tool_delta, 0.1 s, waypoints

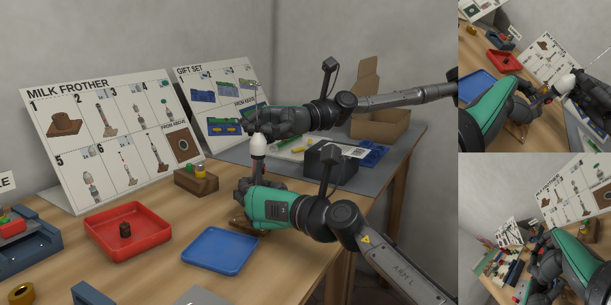R 44 189 626, -52 16 -84, -85 -1 52, 0, tips 19 36 106, 19 56 108, 7 45 62, -10 43 56, -22 42 51. L 50 294 625, -6 18 98, 100 0 6, 17, tips 15 -31 124, 23 -63 125, 6 -63 125, -10 -43 56, -22 -41 51. Base. Camera 383, -1 34 94, 100 2 0

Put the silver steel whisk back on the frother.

R493499501500500501501t500518490i505481486m500500500r500500500l501500501 L500500501500499501486t503480493i500509497m500511495r500500500l501500500 B500500500
